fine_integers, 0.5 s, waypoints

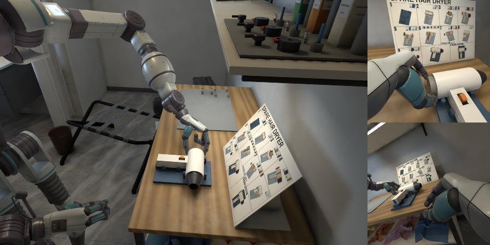R 383 4 67, 8 86 -50, 97 5 25, 6, tips 22 45 153, 30 71 155, 6 71 154. L 585 405 58, 19 -52 -83, -95 -32 -1, 33, tips 21 -21 153, 21 -93 154, 9 -55 79. Base. Camera 817 -337 728, -31 77 -56, 92 38 2
38335,363,6686,-14703,-17935,-11125,604,2162,4467,15318,2978,7123,15466,585,7100,15432,58482,40517,5765,22088,-15976,6836,3293,2132,-2108,15310,2149,-9339,15438,859,-5544,7861,0,0,0

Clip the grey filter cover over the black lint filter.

38306,341,6679,-14563,-18034,-11140,630,2167,4524,15259,2977,7149,15476,585,7129,15464,58312,40856,5732,22160,-15983,6758,1805,2615,-4599,14808,2455,-6901,14932,863,-5467,7920,0,2,-1
